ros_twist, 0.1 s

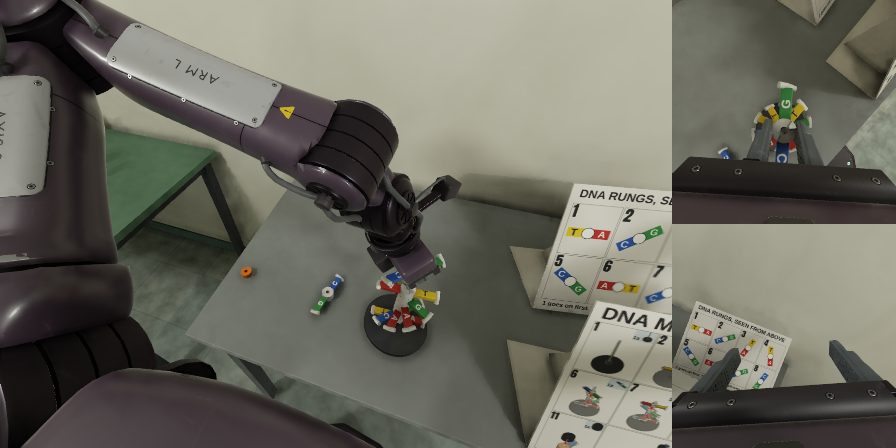R 510 -668 455, 91 36 -20, 41 -80 43, 110. L 414 26 234, 34 -31 -89, -68 -74 0, 27. Base. Head 26 47. Camera 126 32 620, 61 30 -73, 44 -90 0

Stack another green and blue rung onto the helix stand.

right_twist: {linear: {x: 0.000, y: 0.000, z: 0.000}, angular: {x: 0.00, y: 0.00, z: 0.00}}
right_gripper: {position: 0.110}
left_twist: {linear: {x: -0.003, y: -0.008, z: -0.008}, angular: {x: 0.00, y: 0.00, z: 0.00}}
left_gripper: {position: 0.000}
cmd_vel: {linear: {x: 0.000, y: 0.000}, angular: {z: 0.00}}
head: {pan: 0.00, tilt: 0.00}
